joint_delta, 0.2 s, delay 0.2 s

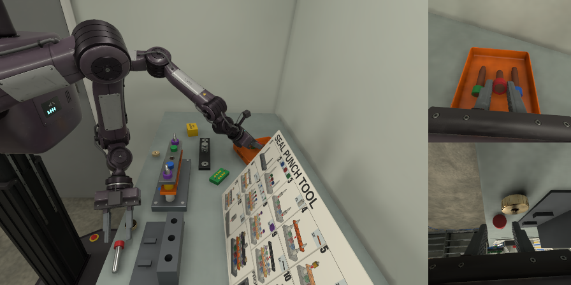R joints 110 -16 -145 118 -75 12 108, 326 -229 883, 12 -76 -64, 99 16 -1, 42. L joints 89 15 -123 56 -36 -33 -29, 782 200 903, 77 27 -58, 33 -94 0, 24. Torso joints 738. Base. Camera 551 -583 1401, 4 85 -53, 100 -3 3

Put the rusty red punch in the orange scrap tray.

R456544489487469448484500 L500500499501502499500516 B500500500
